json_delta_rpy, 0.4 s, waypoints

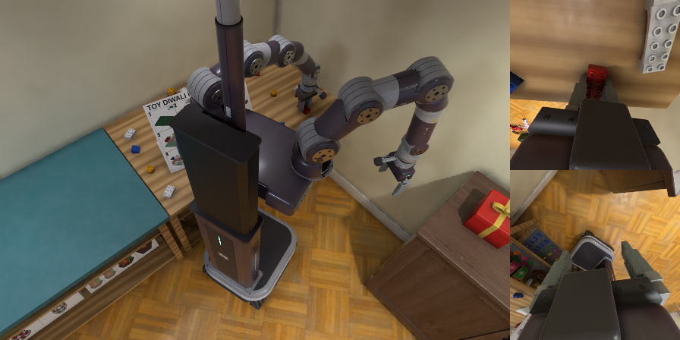R 286 -431 133, 0 0 -100, -67 -74 0, 94. L 554 48 19, 0 0 -100, 92 -40 0, 31. Base. Camera -508 -346 1148, 47 29 -83, 54 -84 0

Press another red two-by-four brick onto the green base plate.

{"right": {"position": {"x": 0.0, "y": 0.1, "z": 0.1}, "rotation": {"roll": -0.1, "pitch": 0.0, "yaw": 0.0}}, "left": {"position": {"x": -22.8, "y": 5.3, "z": 38.9}, "grip": 0.00}}
